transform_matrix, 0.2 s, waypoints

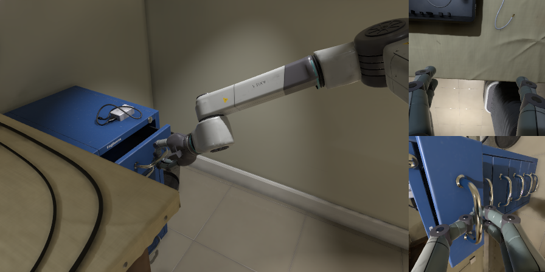R 781 -451 549, 79 0 -62, -62 0 -79, 0, tips 0 -3 143, 12 2 145, -12 2 145. L 567 362 822, 0 0 -100, 0 -100 0, 126, tips 0 75 145, 12 -74 147, -12 -74 147. Camera 366 40 1043, 39 -74 -55, -87 -49 3
right matrix: 0.000 -0.617 0.787 0.781 -1.000 -0.002 -0.002 -0.451 0.003 -0.787 -0.617 0.549; gripper: 0.000; thumb: 0.000 -0.003 0.143; index: 0.012 0.002 0.145; middle: -0.012 0.002 0.145
left matrix: 1.000 0.000 -0.002 0.567 0.000 -1.000 0.001 0.362 -0.002 -0.001 -1.000 0.822; gripper: 0.126; thumb: 0.000 0.075 0.145; index: 0.012 -0.074 0.147; middle: -0.012 -0.074 0.147

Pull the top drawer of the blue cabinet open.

right matrix: 0.001 -0.617 0.787 0.761 -1.000 -0.002 -0.001 -0.451 0.002 -0.787 -0.617 0.551; thumb: 0.000 0.015 0.131; index: 0.012 -0.015 0.136; middle: -0.012 -0.015 0.136
left matrix: 1.000 0.000 -0.001 0.567 0.000 -1.000 0.000 0.362 -0.001 0.000 -1.000 0.822
